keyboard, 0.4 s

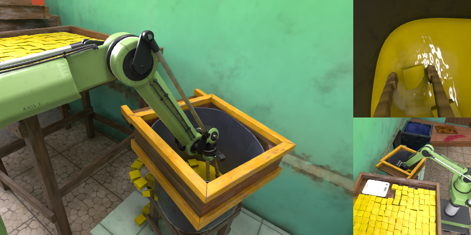R 255 787 707, 25 94 -24, -67 -1 -74, 65. Camera 1258, 5 52 85, 100 -9 0

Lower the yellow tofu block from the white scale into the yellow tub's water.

> r17 w1
